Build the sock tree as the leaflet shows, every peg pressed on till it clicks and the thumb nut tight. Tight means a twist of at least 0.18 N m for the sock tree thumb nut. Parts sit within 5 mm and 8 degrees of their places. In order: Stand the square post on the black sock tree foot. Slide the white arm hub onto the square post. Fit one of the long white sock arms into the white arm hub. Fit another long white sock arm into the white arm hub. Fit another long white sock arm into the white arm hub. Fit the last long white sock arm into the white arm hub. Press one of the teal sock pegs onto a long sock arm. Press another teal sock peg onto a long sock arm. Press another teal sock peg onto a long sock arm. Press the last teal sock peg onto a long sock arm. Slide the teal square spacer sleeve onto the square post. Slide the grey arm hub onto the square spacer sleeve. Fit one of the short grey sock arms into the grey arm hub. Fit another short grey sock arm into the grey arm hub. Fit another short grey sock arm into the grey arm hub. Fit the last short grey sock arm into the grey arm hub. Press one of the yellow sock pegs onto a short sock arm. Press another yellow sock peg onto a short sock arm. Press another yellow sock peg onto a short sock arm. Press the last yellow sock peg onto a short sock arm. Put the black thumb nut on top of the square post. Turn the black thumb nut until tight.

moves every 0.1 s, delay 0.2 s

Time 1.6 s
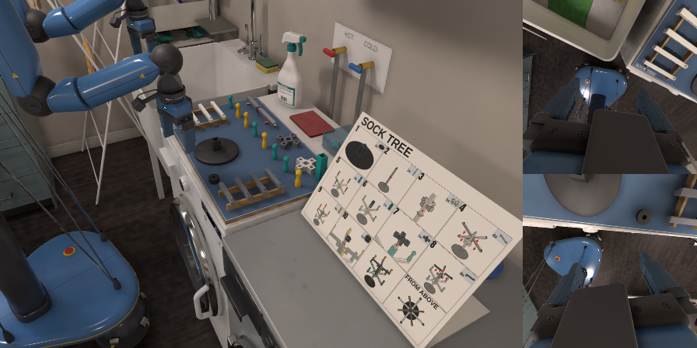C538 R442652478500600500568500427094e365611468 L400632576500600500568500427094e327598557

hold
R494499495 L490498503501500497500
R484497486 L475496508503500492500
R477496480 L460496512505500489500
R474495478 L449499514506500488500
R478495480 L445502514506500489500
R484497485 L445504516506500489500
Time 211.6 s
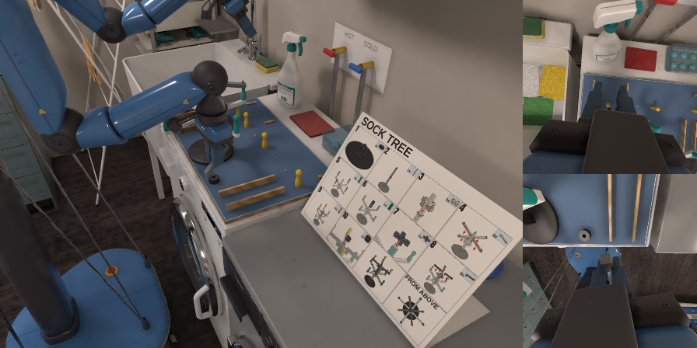C538 R469646451499599511562509422011e396611429 L489609573549585519537499407026e391593540

R486480495491472485500
R487478497490472486500
R489477500489472486500
R491478504488472486500
R492479508487472487500
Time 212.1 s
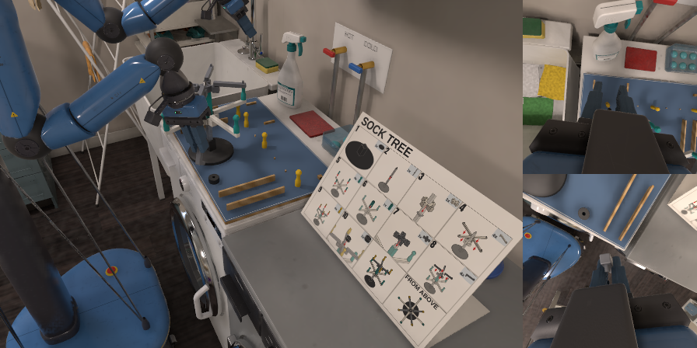C538 R461635448525597501592477468011e380612425 L489609573549585519537499407026e391593540

R494479512486473487500
R496479517486473487500
R498480523485474487500
R500481528483474488500
R501481534482474489500
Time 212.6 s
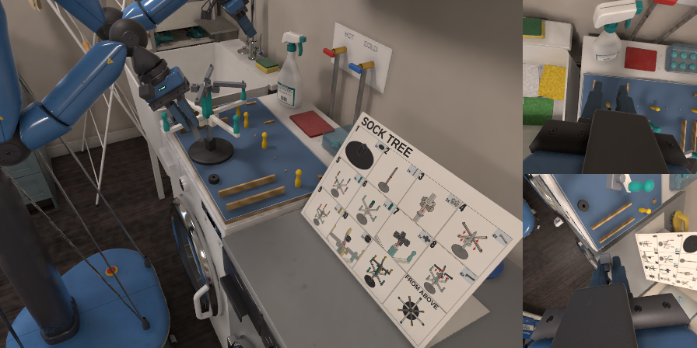C538 R458623455550587496584453526011e371610417 L489609573549585519537499407026e391593540

R501481539481475490500
R498481545480475491500
R495481550479475492500
R488481553479476494500
R480483553479478497500
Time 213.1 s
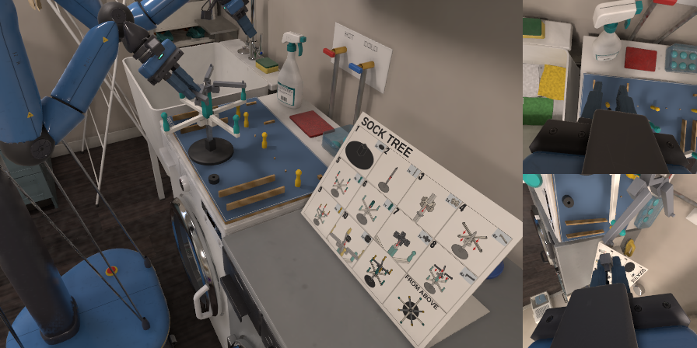C538 R457612477568573496548459577011e381611419 L489609573549585519537499407026e391593540

R474489551479479500500
R473498546480480503500
R482511533484485506500
R493521517489490507500
R498520506495495505500
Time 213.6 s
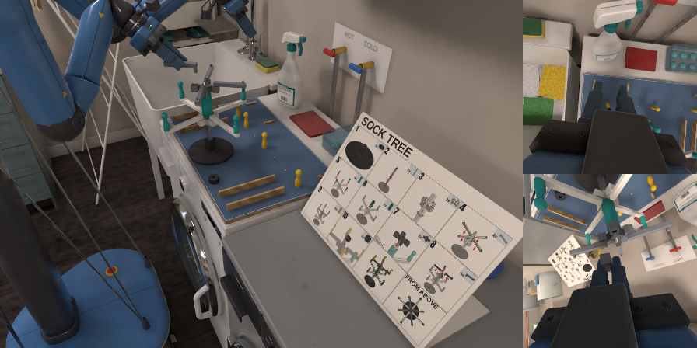C538 R445607504571570496511494599011e389611440 L489609573549585519537499407026e391593540

R500514500
R500509499
R499505500
hold
hold
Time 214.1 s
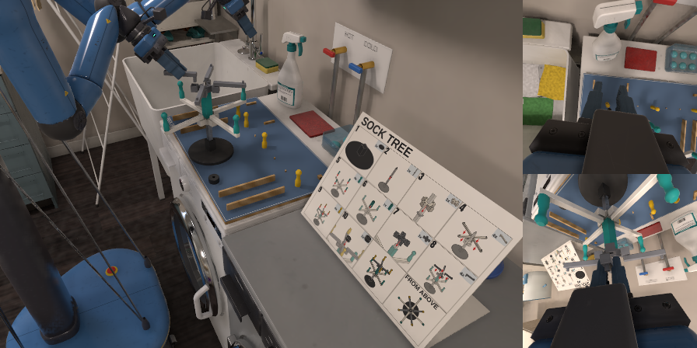C538 R444615507568574495505502600011e389611441 L489609573549585519537499407026e391593540

hold
L500500500
hold
hold
R500500499
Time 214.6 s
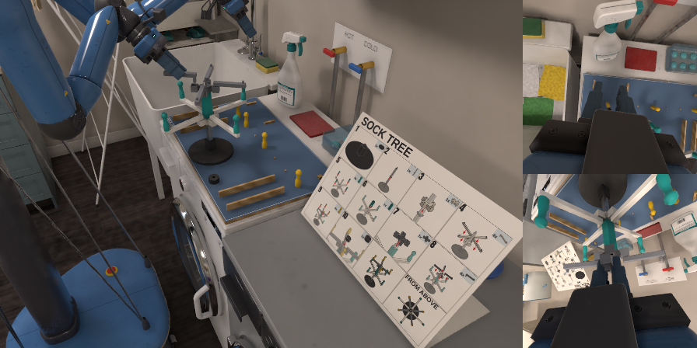C538 R444615507568574495505502600011e389611441 L489609573549585519537499407026e391593540

hold
hold
hold
R499501500501500498500
R498503500502500497500
R498504500
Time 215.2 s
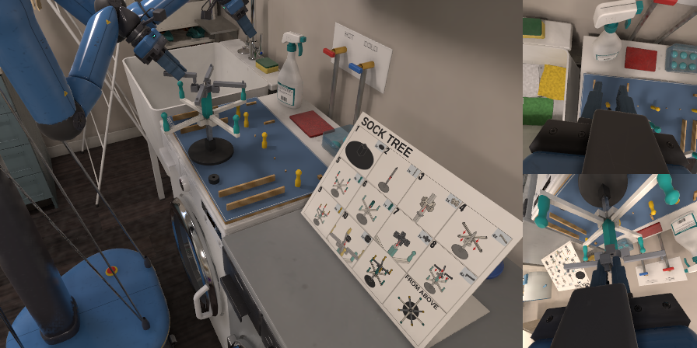C538 R444615507568574495505502600011e389611441 L489609573549585519537499407026e391593540

R499504500
R500505500500500499500
R500506500
R500507500
R500508500500500499500
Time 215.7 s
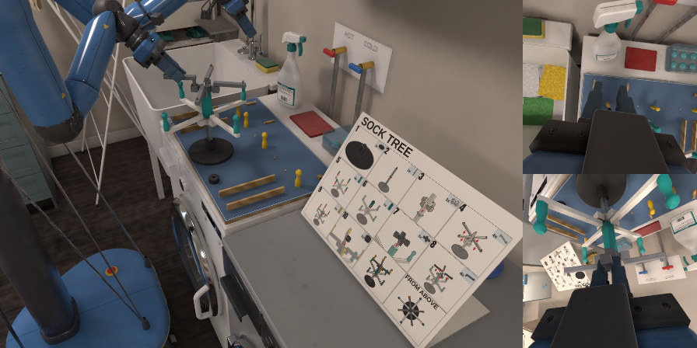C538 R444618507570571497505500600011e388611438 L489609573549585519537499407026e391593540

R500507500
R499506500500500499500
hold
R500501499
hold
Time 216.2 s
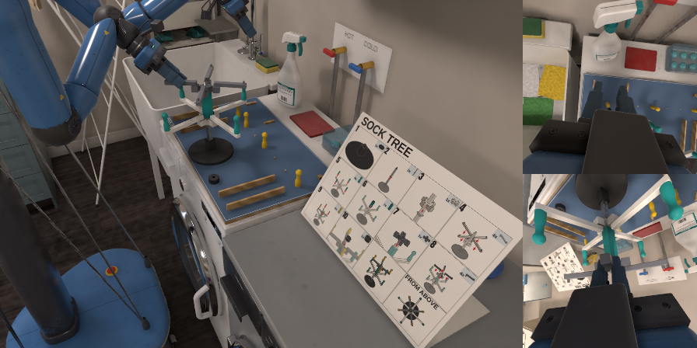C538 R444622507571570496505500600011e388611437 L489609573549585519537499407026e391593540

R500501500500500500500
hold
hold
R500500499500500500515
hold
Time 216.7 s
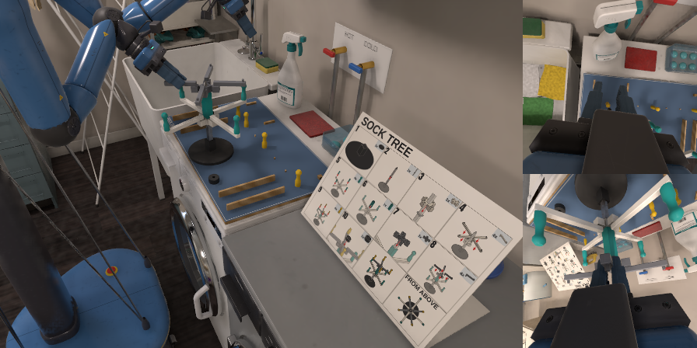C538 R444622507572569497505500600011e388611436 L489609573549585519537499407026e391593540

hold
hold
hold
hold
hold
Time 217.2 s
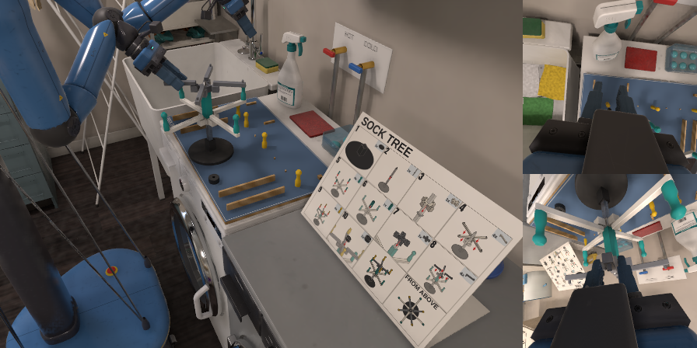C538 R444622507572569497505500600026e388611436 L489609573549585519537499407026e391593540

hold
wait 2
R501483499 L499514492500507501500
R502469493 L498529484500514502510
R503482473500500499500 L498539478501518502500
R505502453499499497500 L499544474501520502500
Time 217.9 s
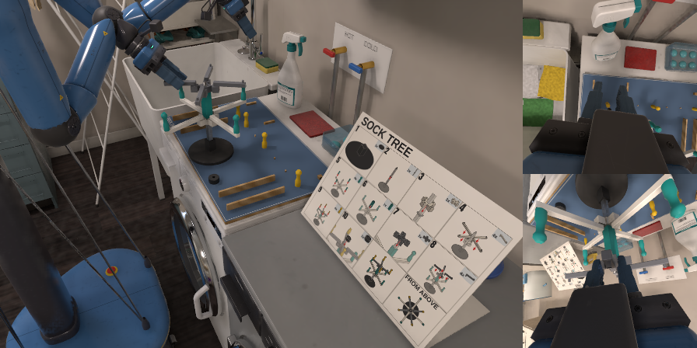C538 R444619506572569497505500600026e388611437 L489612572549585516533499406026e390593540

R506517445 L500547471501520502500
R506525447 L499548469500520501500
R506533451 L498549470500520501500
R506538454 L498547474500518500500
R506541457 L499542478499515499500
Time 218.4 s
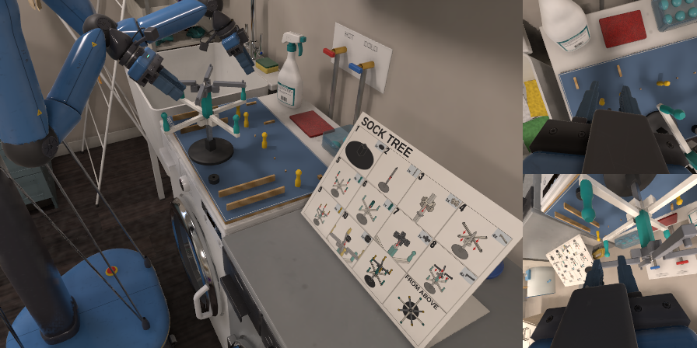C538 R447621484574568497504500600026e382611415 L489637558549587499497500400036e384598537

R505542459500500501500 L499536481499512499500
R504539464500500502500 L499526485500509499500
R504534468 L498517489500506499500
R503526475501501501500 L498508494500503500500
R502518483
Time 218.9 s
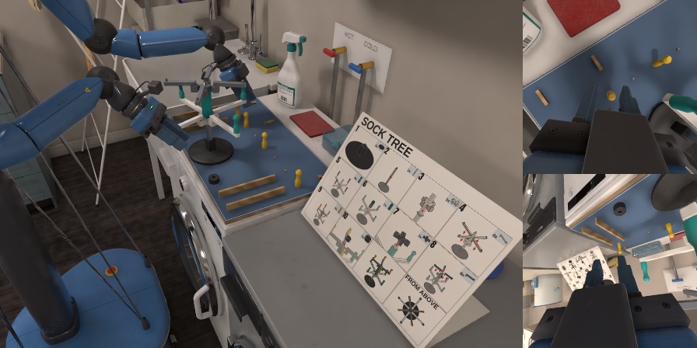C538 R450643460572569497504500600026e366603394 L488658546547587486470500405036e383599535

R501509492 L500500501
hold
hold
hold
hold
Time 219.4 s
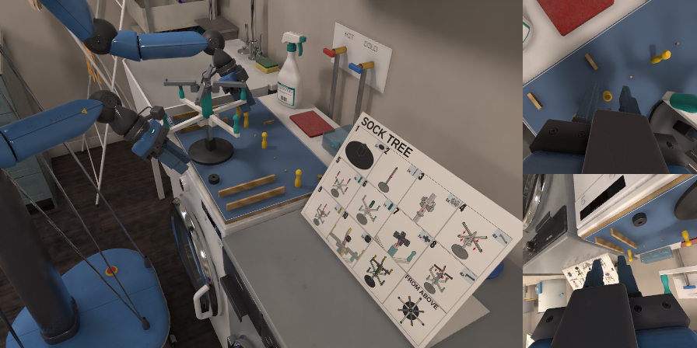C538 R451651452572570497505499600026e358601394 L488661544547587484468500405036e383599535

hold
R500500500 L499512500
L499524500
L499527500
L500525500
L500520500
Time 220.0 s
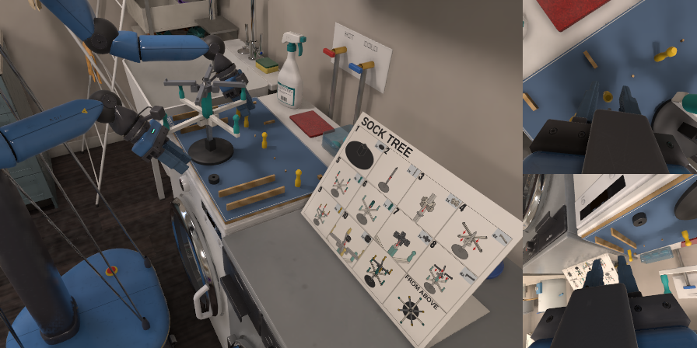C538 R451651452572570497505499600026e358601394 L488666544547587484468500405036e384598535

L500514500500500500464
L500507500
hold
hold
hold
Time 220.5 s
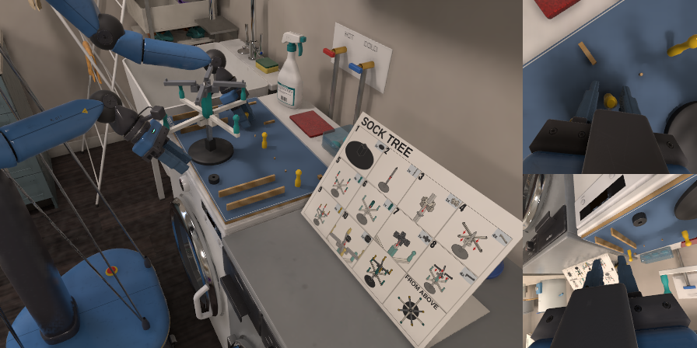C538 R451651452572570497505499600026e358601394 L488676544547587484468500405036e388596536

hold
hold
hold
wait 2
R502488503508499495500 L500483499500501499500
R504476507518498490500 L501465499500503498500
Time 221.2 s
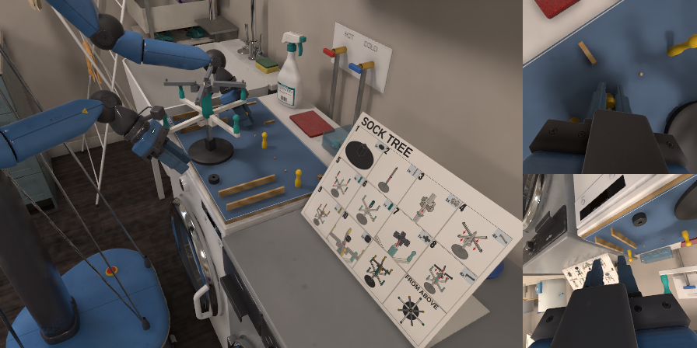C538 R451651452572570497505499600026e358601394 L488676544547587484468500405016e388596536

R503471512524497487500 L502451499501506495500
R502469516527496486474 L503444499501508493500
R502469518529495486500 L500441498502509493500
R502471518530494487500 L497441495502510494500
R500474518531493489500 L493444491502510494500
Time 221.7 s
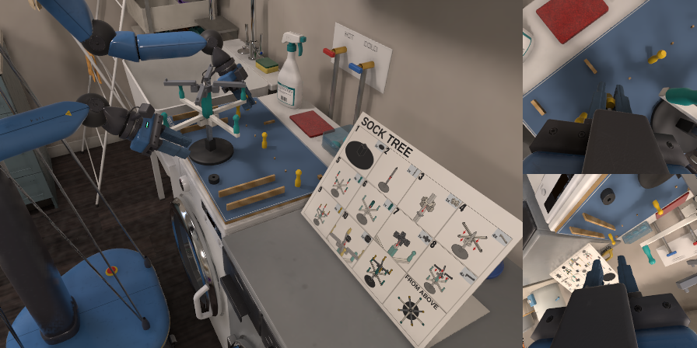C538 R453640457582553521498466594026e348595390 L488656544551584481461504408016e381600535

R498476515531493491500 L490447488502510495500
R497481510524494494500 L489460488502508496500
R496489507517496498500e491500517 L491473489502506497500
R497494506514496500500 L492479489501505498500
R498495505514496500500 L492480490501505499500
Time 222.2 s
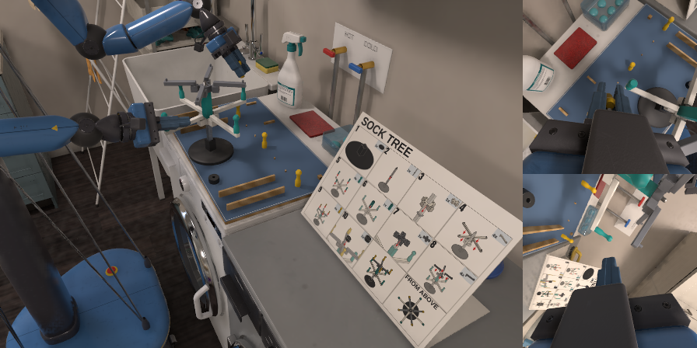C538 R453626466585517549479425562000e336592399 L484627539556579476446513417016e377602534

R497493507516496500500 L489478486502506499500
R495494512522495504500 L482471476503509499500
R495496515527495508500 L476468465503511499500
R497502515524497511500 L474472456503512500500
R500507513518498512500 L475477450503512502500
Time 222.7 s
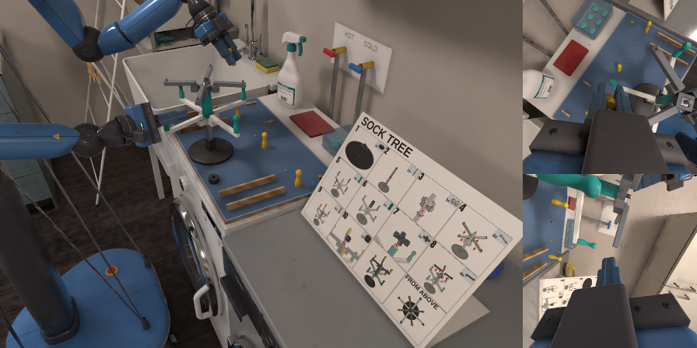C538 R451622470581501559478408533000e335593404 L478614531556578472437518424016e375603531

R504510509513500513500 L478480447502512505500
R509509508508501512500 L482483445501512506500
R514505511504500506500 L488486444501512508500
R517501513 L491493445500511509500
R515500512 L490507449499509510500
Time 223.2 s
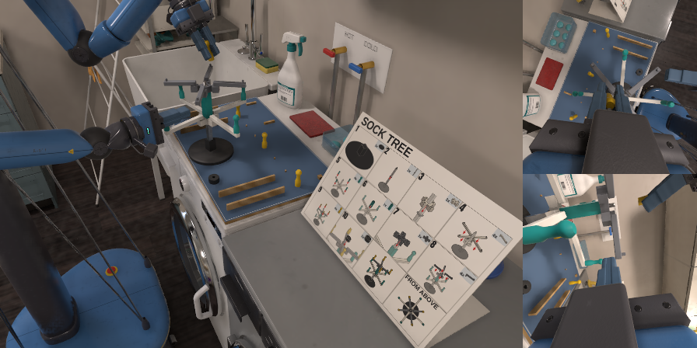C538 R452626476580499561499400501000e345596398 L465602504545582465422518441016e376603524

R511499509 L490518457499507509500
R507500506 L491521468499505506500
R504500504 L492520480499502504500
L496516492499501502500
L499511500
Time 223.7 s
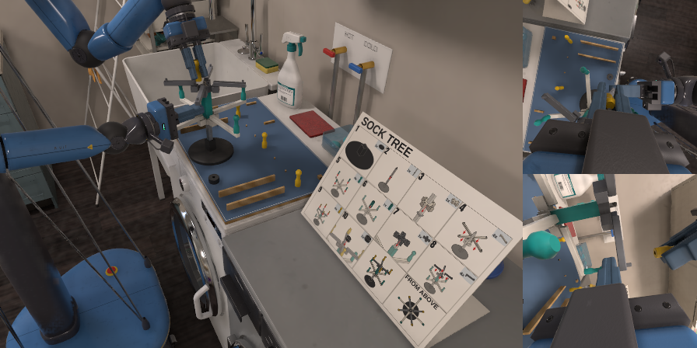C538 R459626482579500561500400500000e351601402 L460606479525588460412504453016e380601515

L500507501
L501504501
L501502500
hold
hold
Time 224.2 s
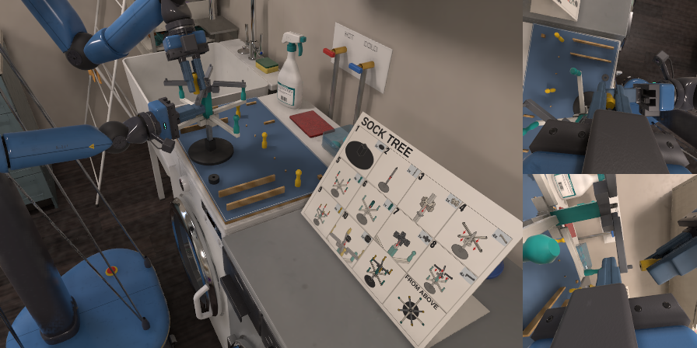C538 R460626482579500561500400500000e351601402 L459612477523588459411502454016e378602515

hold
hold
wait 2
R500500501
hold
hold
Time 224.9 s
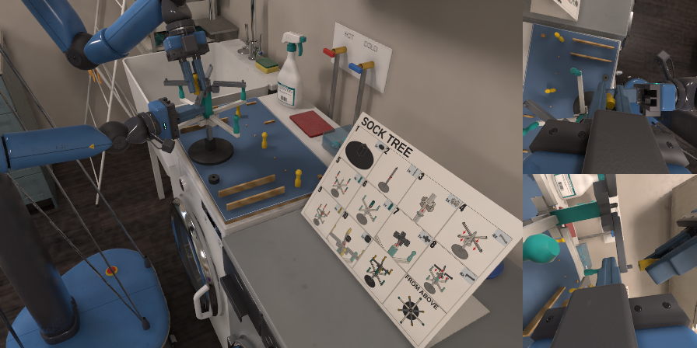C538 R460626482579500561500400500000e351601402 L459612477523588459411502454016e378602515

R500498499 L499505501
R500497498 L499511501501499500500
R500497499 L500511500
R500497500 L500509500
L500509499
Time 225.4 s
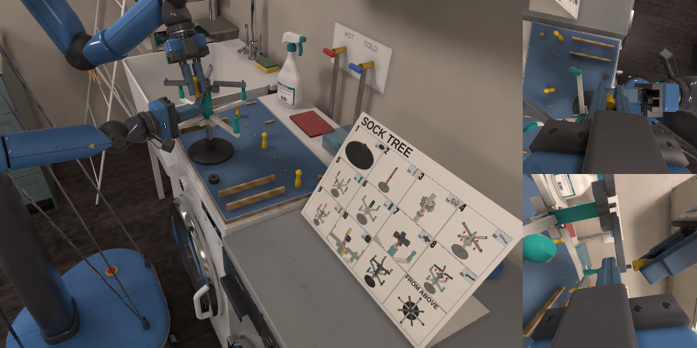C538 R460625482579500561500400500000e351601402 L459615477524588459411502454016e377602515

R500496500500500500500 L500510499
L500509499
hold
hold
R500498501 L499501500
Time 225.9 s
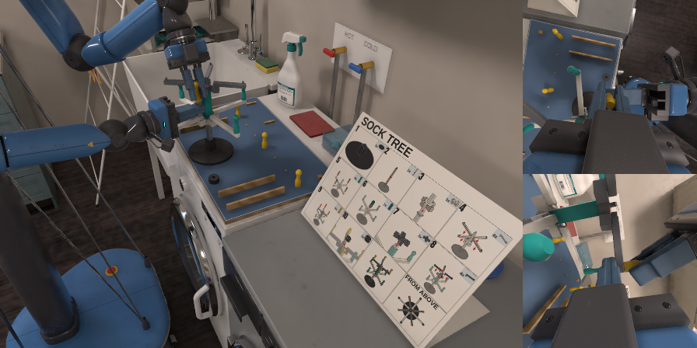C538 R460626482580501561501400501000e351601402 L459617477524588460411503454016e376603515

R500501502 L499498500500500501515
L499498500
hold
hold
hold
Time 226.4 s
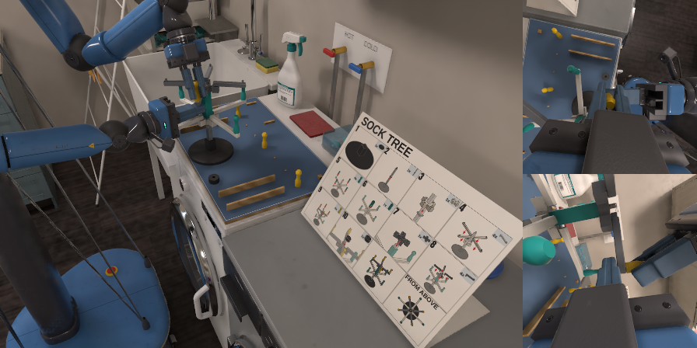C538 R460626482579500561500400500000e351601402 L459617477523589460411502454016e376603515

hold
hold
hold
R486501490 L500481500
R473503480500500502500 L501463501499500500500
R473507479499502506500 L501455505494498500500
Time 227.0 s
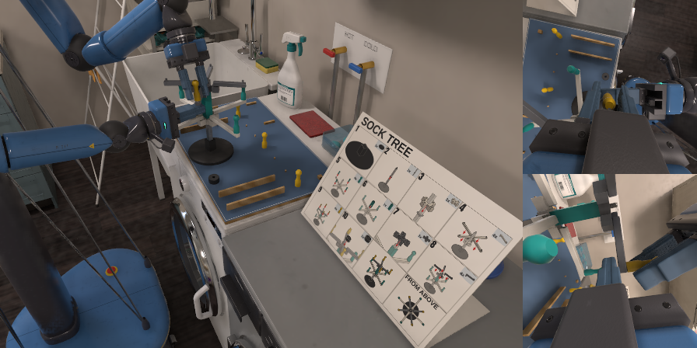C538 R460626482579500561500400500000e351601402 L459617477523588460411502454031e376603515

R480512482499503510500 L500456511488496501500
R487513485498504514500e489488486 L498472527481494504500
R493511486498504516500e487490494 L496493544474493507469
R500504492498503515500e487494506 L493508553471493510500
R508497496498503513536e490500516 L491513553471493512500
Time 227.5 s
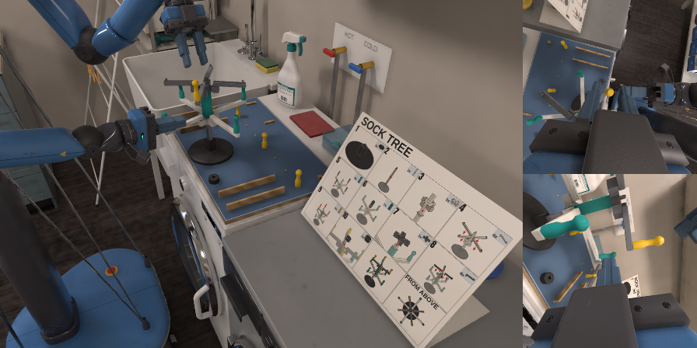C538 R448631472581513558515401502000e342593394 L459597483524581446414492449031e383600520

R521488500499503514500 L492513547471493514500
R533479502499502516500 L496513540472493516500
R541474505499502517500 L500511537474493518500
R545472509498502517500 L502510537475493519500
R548471511498502516500 L504510537476493520500
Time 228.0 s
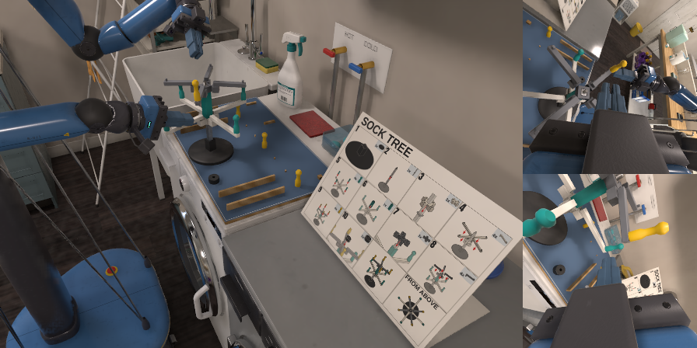C538 R456627470576537553542409503004e340596405 L455602510519546413430445456000e373603536

R549472511498502516500 L505511538477492522500
R547478512498501519500 L506513536479491522500
R544485511498501522500 L506517531482490522500
R538500512498500524500 L504523524485490521500
R530522515498499526500 L501532517488489520500
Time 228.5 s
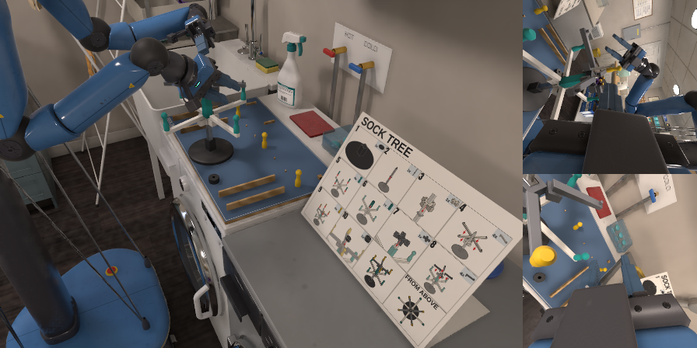C538 R482612476562561549569428503036e378611424 L457609531522510403465408482000e375600546

R522538520499498524500 L499534509491491516500
R517545525499498519500 L498528502495494511500
R513547530499497515500 L498517499499497506500
R511547535500497513500 L498507499
R508547539500497511500
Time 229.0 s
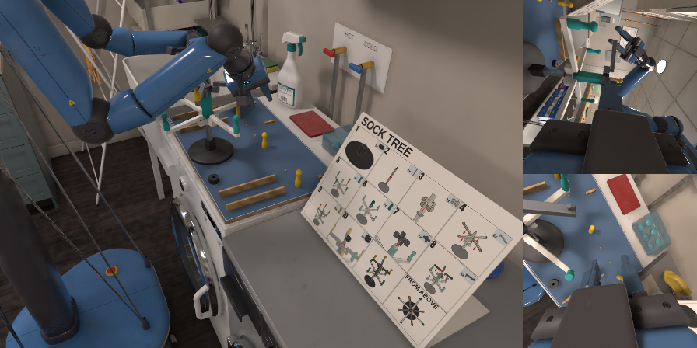C538 R499625486529583548593464506036e412608435 L458624539537499407498400500000e374600549

R505547540500496511500
R500544538500496511500
R495538535500496510500
R492529528501495509500
R492519519501496508500
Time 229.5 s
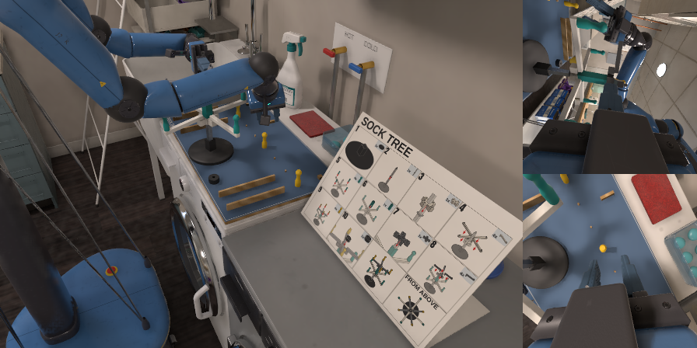C538 R502651507504587548598488513036e427600446 L457626539538500407500400500000e373600549

R494511511501498505500
R497504504500499502500
hold
hold
hold
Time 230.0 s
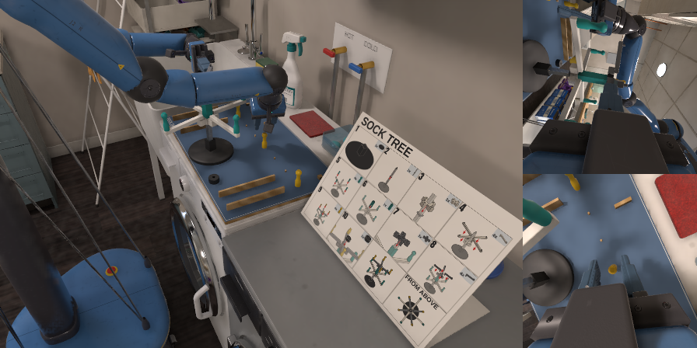C538 R499660517490587549598500519036e435593452 L457626539538500407500400500000e373600549

hold
R499513500
R499525500
R500528500
R501525500
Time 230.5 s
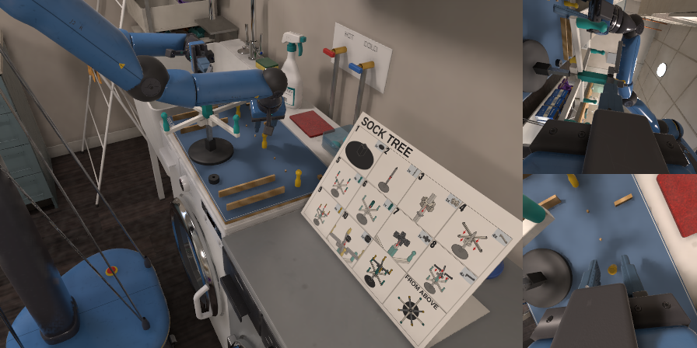C538 R499664516490587549598500519036e436593452 L457626539538500407500400500000e373600549

R501520500
R501514499500500500464 L500500500
R500507499
hold
hold
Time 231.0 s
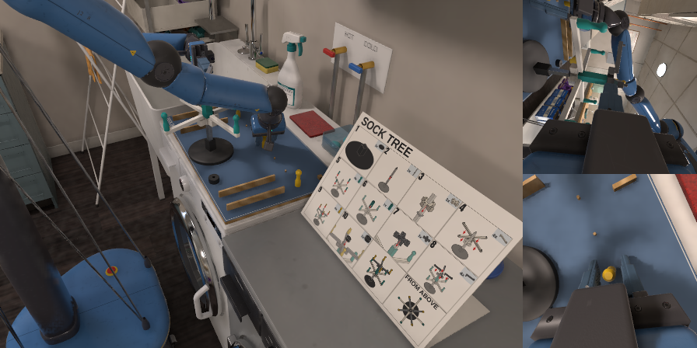C538 R500676516490587549598501519036e443586456 L457626539538500407500400500000e373600549

hold
hold
hold
hold
R500486500
R502471500501500499500 L500500499
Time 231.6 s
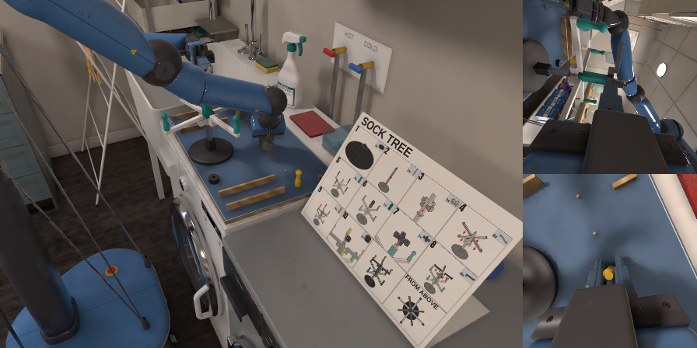C538 R499676516490587549598500519020e443585456 L457626539538500407500400500000e374600549

R511459502502500498500 L503499492
R520450505503501496500 L506499484
R522445510503501495500 L507500482
R517446515503502496500 L507500485
R503448522502503497500 L506500489
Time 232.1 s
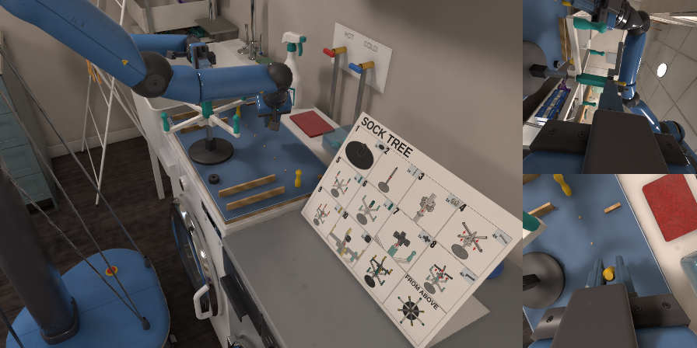C538 R505656518495586551598495518020e438591453 L459626534537500407500400500000e374601547

R487452527501503498500 L503500493
R474456526500504499500 L500500497
R465458522500504500500
R460461518499504501500
R457464515498504502500
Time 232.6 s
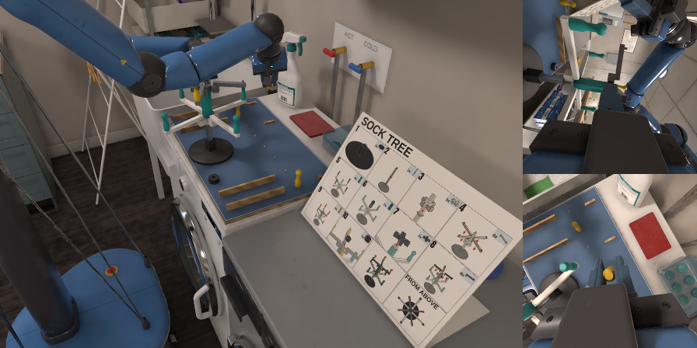C538 R501629530502585553599490511020e434592456 L462626530537500407500400500000e374601545

R455466510498505502500
R453469507498505503500
R449475503498505504500
R449482501498505505500
R458496499497505505500
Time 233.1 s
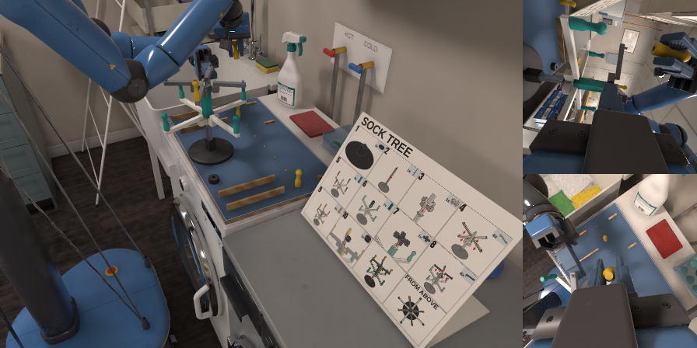C538 R476609536505586550600493502020e423597460 L461626530537500407500400500000e374601545

R471509498497504505500
R485514499498502503500
R496512499
R500509499
R500506500
